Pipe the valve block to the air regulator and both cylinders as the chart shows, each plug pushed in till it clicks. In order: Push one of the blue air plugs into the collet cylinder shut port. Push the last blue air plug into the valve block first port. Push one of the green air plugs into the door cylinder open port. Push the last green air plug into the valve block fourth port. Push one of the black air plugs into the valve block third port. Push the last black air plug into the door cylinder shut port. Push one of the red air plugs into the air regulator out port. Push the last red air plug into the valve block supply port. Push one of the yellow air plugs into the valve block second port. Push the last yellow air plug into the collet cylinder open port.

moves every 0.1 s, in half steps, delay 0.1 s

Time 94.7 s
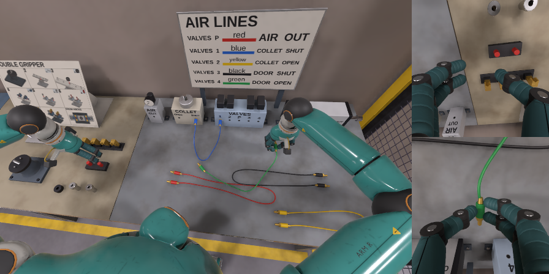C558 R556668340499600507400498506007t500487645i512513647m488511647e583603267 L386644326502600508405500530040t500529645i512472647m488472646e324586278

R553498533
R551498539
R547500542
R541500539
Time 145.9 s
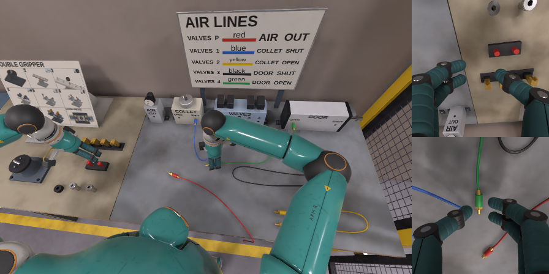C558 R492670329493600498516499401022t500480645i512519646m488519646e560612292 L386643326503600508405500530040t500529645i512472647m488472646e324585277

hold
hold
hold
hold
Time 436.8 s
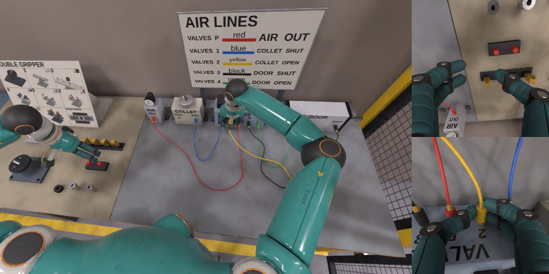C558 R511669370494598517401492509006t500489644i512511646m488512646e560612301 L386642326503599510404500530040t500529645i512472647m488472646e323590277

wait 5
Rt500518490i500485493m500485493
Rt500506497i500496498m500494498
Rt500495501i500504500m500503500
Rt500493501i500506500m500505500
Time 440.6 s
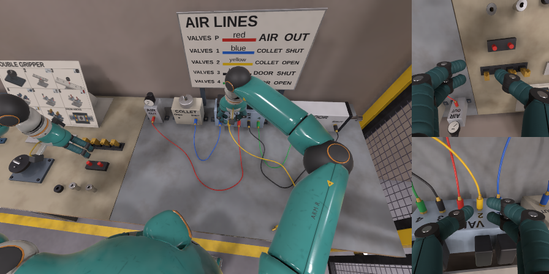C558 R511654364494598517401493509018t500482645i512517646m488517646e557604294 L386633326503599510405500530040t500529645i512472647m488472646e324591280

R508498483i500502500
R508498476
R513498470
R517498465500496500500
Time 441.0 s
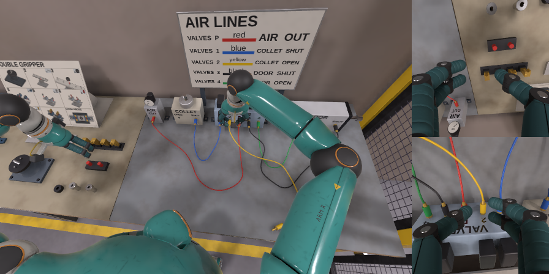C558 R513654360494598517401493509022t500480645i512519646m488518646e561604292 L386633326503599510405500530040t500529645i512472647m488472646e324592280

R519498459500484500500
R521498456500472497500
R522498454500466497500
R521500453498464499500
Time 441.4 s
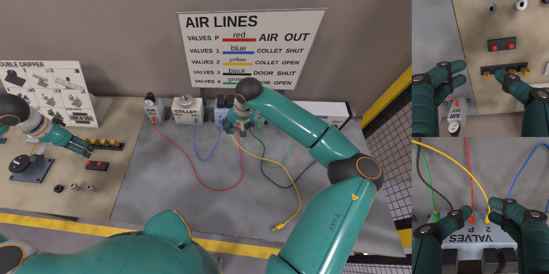C558 R517653351493598516400494495022t500480645i512519646m488518646e568603286 L386633326503599510405500530040t500529645i512472647m488472646e324592280

R521498453498464499500
R522500451500464497500
R522500451500464497500
R522500451500466497500
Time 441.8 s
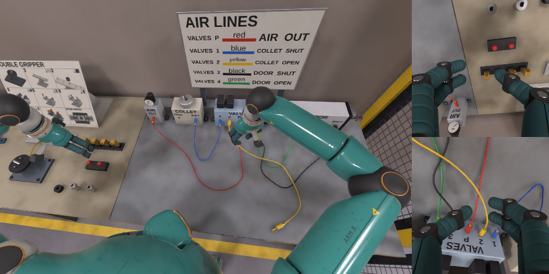C558 R522654339490599513406496465022t500480645i512519646m488518646e577602276 L386633326503599510405500530040t500529645i512472647m488472646e324591280

R522500454500466497500
R522502454498466499500
R524504453498464499500
R525504454500464497500
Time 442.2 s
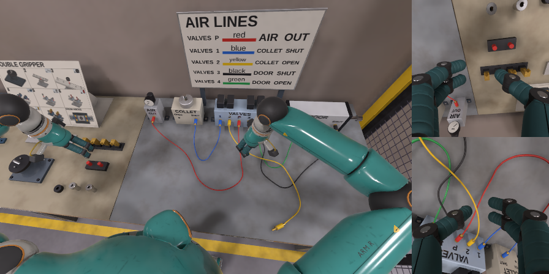C558 R527654329489599511419497442022t500480645i512519646m488518646e583601267 L386633326503599510405500530040t500529645i512472647m488472646e324591280

R525504454500466497500
R525506454500466497500
R524508455498466499500
R522508454498464499500
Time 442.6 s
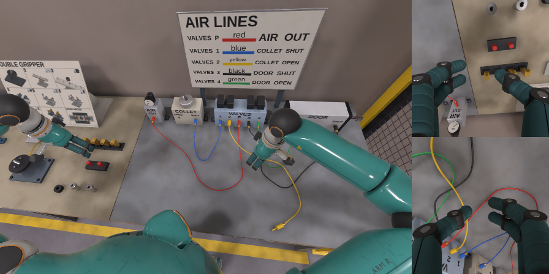C558 R532655320489599508434498425022t500480645i512519646m488518646e586599259 L386633326503599510405500530040t500529645i512472647m488472646e324591280

R522510454500464497500
R521510453500466497500
R521510453500466497500
R518508453500464497500
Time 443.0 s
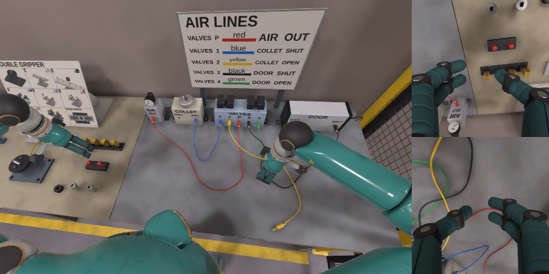C558 R536657310489599505456499410022t500480645i512519646m488518646e590597250 L386633326503599510405500530040t500529645i512472647m488472646e324591280

R515510454500464497500
R515512454498466499500
R515512454498466499500
R515512454501466498500
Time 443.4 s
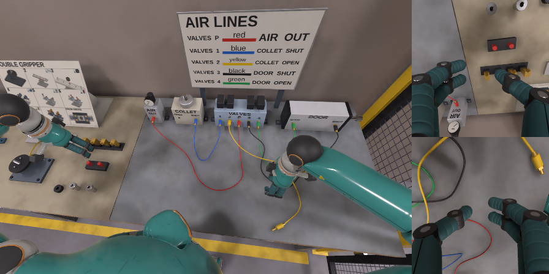C558 R540660299489599501481499402022t500480645i512519646m488518646e592593241 L386633326503599510405500530040t500529645i512472647m488472646e324591280

R514514453501466498500
R514516453500464497500
R511520453500464497500
R510522454500466497500
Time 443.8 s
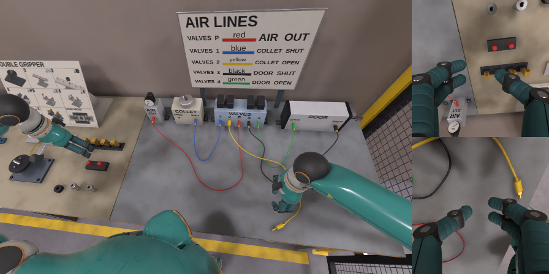C558 R543664288491600499511500401022t500480645i512519646m488518646e592588230 L386633326503599510405500530040t500529645i512472647m488472646e324591280

R510522454500466497500
R510522454498466499500
R508520456498470499500
R508518463501474498500
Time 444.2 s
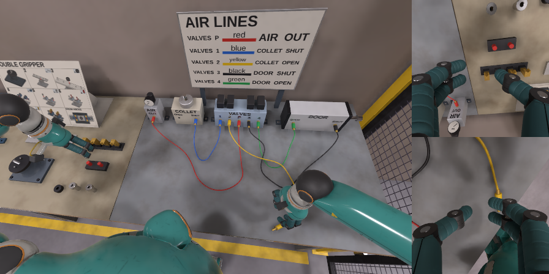C558 R545668278493600497535499406022t500480645i512519646m488518646e591583224 L386633326503599510405500530040t500529645i512472647m488472646e324591280

R506516469501482498500
R504514475498490499500
R502510481
R501508486500498500500e495482494
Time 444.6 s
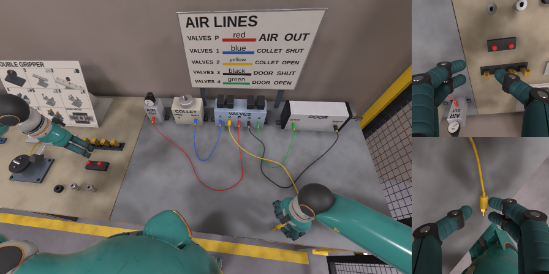C558 R546671272494600496544499410022t500480645i512519646m488518646e590581221 L386633326503599510405500530040t500529645i512472647m488472646e324591280

Re494482498
R501502496
hold
hold
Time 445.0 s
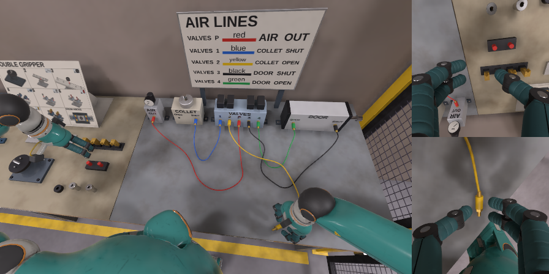C558 R546672271494600496544499410022t500480645i512519646m488518646e589578220 L386633326503599510405500530040t500529645i512472647m488472646e324592280

R502504501
R500508503
R499512502
R499514502
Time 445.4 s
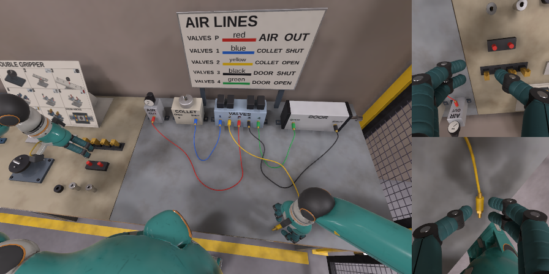C558 R546673272494600496544499410022t500480645i512519646m488518646e589579221 L386633326503599510405500530040t500529645i512472647m488472646e324592280

R502514501
R502516501
R499516502
R500514500
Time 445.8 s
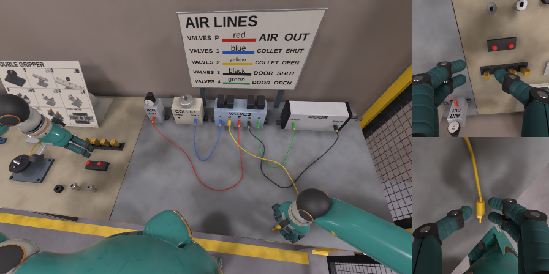C558 R546676272494600496544499410022t500480645i512519646m488518646e590582222 L386633326503599510405500530040t500529645i512472647m488472646e324592280

R500512500
R500510500
hold
hold
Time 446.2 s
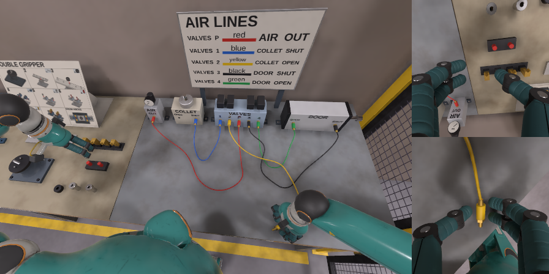C558 R546679272494600496544499410022t500480645i512519646m488518646e591585223 L386633326503599510405500530040t500529645i512472647m488472646e324592280

Rt500504500i500497500m500497500
Rt500505500i500496500m500496500
hold
Rt500505500i500496500m500496500
Rt500505500i500496500m500496500
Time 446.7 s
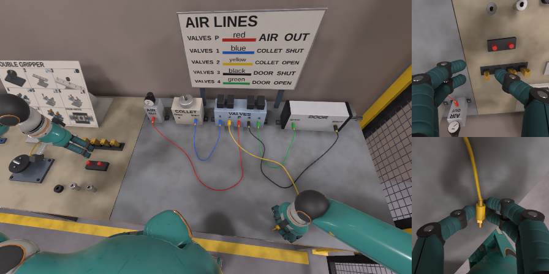C558 R546679272494600496544499410013t500485645i512515646m488515646e591585223 L386633326503599510405500530040t500529645i512472647m488472646e324592280

Ri500496500m500496500
Rt500505500i500495500m500496500
Rt500499500i500495500m500501500
Rt500503499i500499499m500498499
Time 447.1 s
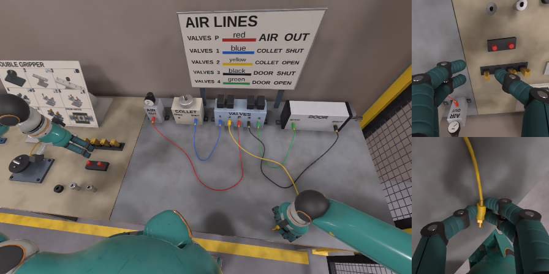C558 R546679272494600496544499410008t500488646i512513647m488513647e591585223 L386633326503599510405500530040t500529645i512472647m488472646e324592280

R500502500t500506497i500497498m500496498
Rt500509496i500495498m500494498
Rt500507497i500496498m500495498
hold
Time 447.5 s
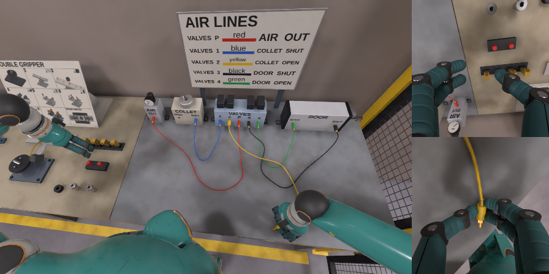C558 R546679272494600496544499410007t500489645i512513646m488513646e591585223 L386633326503599510405500530040t500529645i512472647m488472646e324592280

hold
Ri500495499
hold
R500494503m500495498
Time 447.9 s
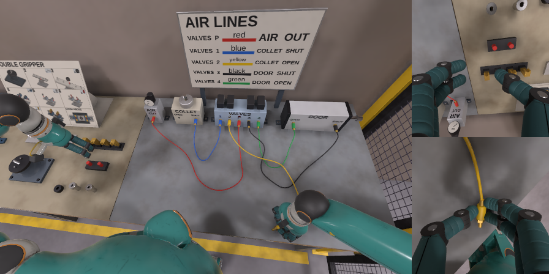C558 R546679272494600496544499410007t500489645i512512646m488513646e591585223 L386633326503599510405500530040t500529645i512472647m488472646e324592280

R499488504t500507497i500495498m500494498
R501484506
R501484506
R502486507
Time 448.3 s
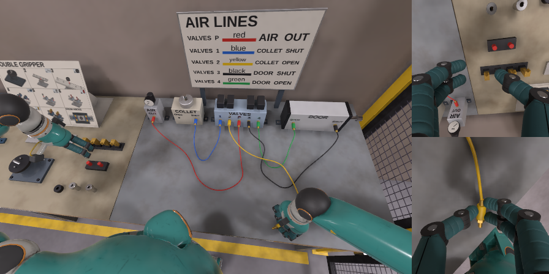C558 R546676273494600496544499410007t500489645i512512646m488512646e591584222 L386633326503599510405500530040t500529645i512472647m488472646e324592280

R502486507
hold
hold
hold
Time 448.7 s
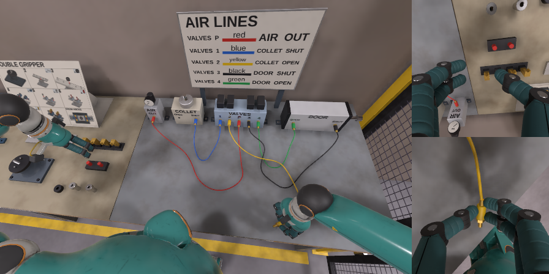C558 R547674274494600496544499410007t500489645i512512646m488512646e590583222 L386633326503599510405500530040t500529645i512472647m488472646e324592280

hold
hold
hold
R498500499
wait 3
R495498506497504500500
R490496510497508500500
R482494514500510500500
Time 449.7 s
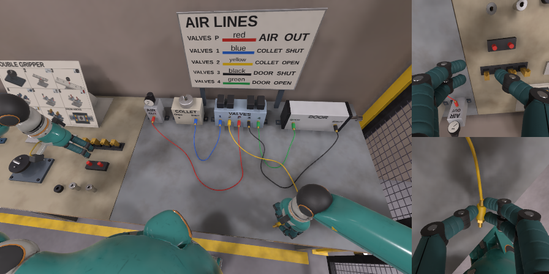C558 R546674274494600496543499410007t500489645i512512646m488512646e591584223 L386633326503599510405500530040t500529645i512472647m488472646e324592280

R478490516500512500500
R471488521499516502500
R466488525496520502500
R460486530496522502500
